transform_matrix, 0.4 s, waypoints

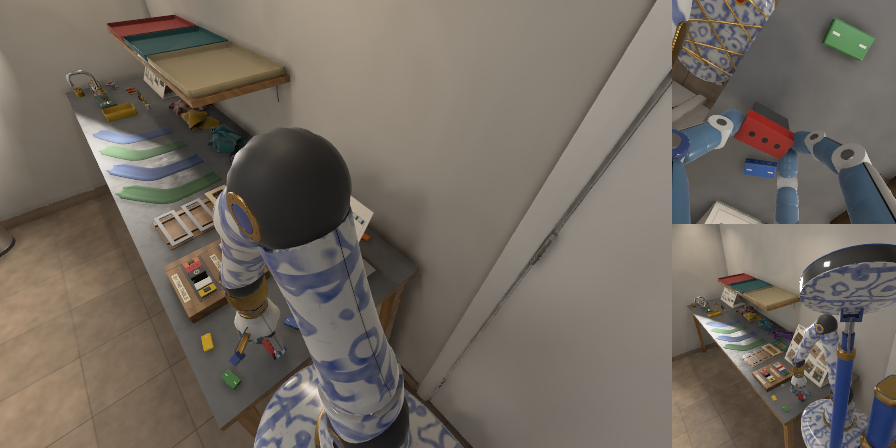R 341 38 67, 0 0 -100, 99 15 0, 32, tips 0 -46 147, 8 11 148, -10 9 148. Base. Head -39 45. Camera 4 100 743, 55 -44 -70, -63 -78 0
matrix: -0.151 0.989 0.002 0.341 0.989 0.151 0.000 0.038 -0.001 0.001 -1.000 0.067; gripper: 0.032; thumb: 0.000 -0.046 0.147; index: 0.008 0.011 0.148; middle: -0.010 0.009 0.148
base: 0.000 0.000 0.000
head: -0.677 0.782

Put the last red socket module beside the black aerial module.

matrix: 0.261 0.965 0.014 0.419 0.965 -0.261 0.013 0.047 0.016 0.010 -1.000 0.108; gripper: 0.017; thumb: 0.000 -0.035 0.146; index: 0.008 0.006 0.148; middle: -0.009 0.004 0.146
